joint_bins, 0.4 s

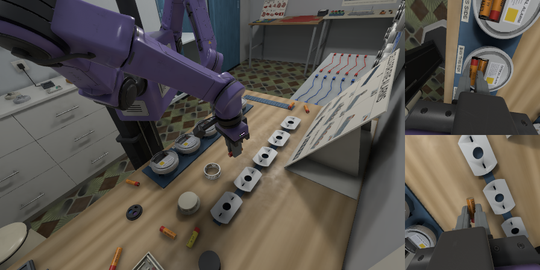R joints 161 43 8 130 -45 -51 12, 405 -255 86, 8 12 -99, 66 -75 -3, 13. L joints 158 -10 42 130 -7 -33 125, 307 29 61, 0 0 -100, 87 -49 0, 13. Torso joints 730. Base. Camera 435 -666 485, -23 75 -62, 97 19 -13

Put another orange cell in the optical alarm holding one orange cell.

128 128 128 128 128 128 128 19 128 129 126 128 127 128 127 20 128 128 128 128
